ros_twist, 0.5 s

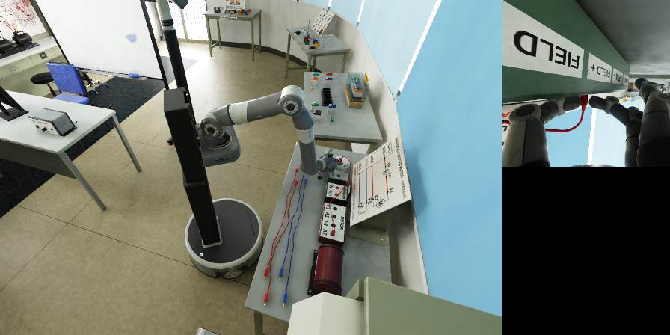R 745 -128 74, 88 28 -37, -32 95 -5, 12, tips 0 -21 158, 30 94 176, 0 15 160, -30 94 176. Base. Camera -4 -1007 1062, 16 70 -70, 97 -25 -3

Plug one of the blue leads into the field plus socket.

twist: {linear: {x: -0.001, y: -0.004, z: 0.000}, angular: {x: 0.00, y: 0.00, z: 0.00}}
gripper: {position: 0.026}
thumb: {thumb_x: 0.000, thumb_y: -0.006, thumb_z: 0.000}
index: {index_x: 0.000, index_y: 0.059, index_z: -0.035}
middle: {middle_x: 0.000, middle_y: 0.012, middle_z: 0.000}
ring: {ring_x: 0.000, ring_y: 0.057, ring_z: -0.036}
cmd_vel: {linear: {x: 0.000, y: 0.000}, angular: {z: 0.000}}
